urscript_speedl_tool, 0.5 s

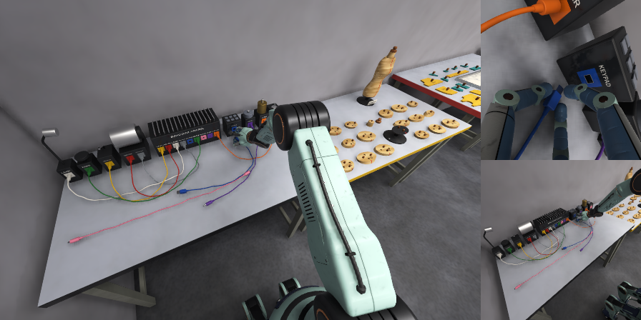R -14 657 750, -44 59 68, 60 -37 71, 21, tips 0 -21 147, 12 7 147, -18 10 147. Base. Camera 681, 0 75 67, 100 0 0

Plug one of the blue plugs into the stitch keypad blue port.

speedl(in_tool([-0.004, -0.002, -0.004, 0.07, 0.11, -0.14]), a=5)
rq_move(217)
set_thumb([0.000, 0.000, 0.000])
set_index([0.000, 0.000, 0.000])
set_middle([0.000, 0.000, 0.000])
set_base([0.000, 0.000, 0.000])
